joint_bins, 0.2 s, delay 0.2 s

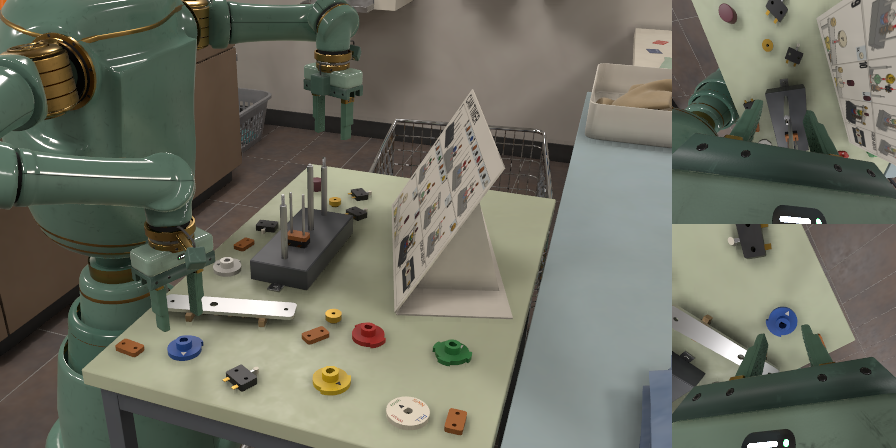R joints 105 82 -117 132 -129 88 -128, 336 -348 68, 0 0 -100, -44 -90 0, 48. L joints 94 38 -76 116 136 -127 7, 424 139 204, 0 -1 -100, 90 -43 0, 57. Torso joints 309. Base. Camera 814 -1149 662, -26 86 -44, 96 29 0

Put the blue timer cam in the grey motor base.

129 129 129 129 128 130 127 112 111 147 144 128 127 120 91 133 126 128 128 128
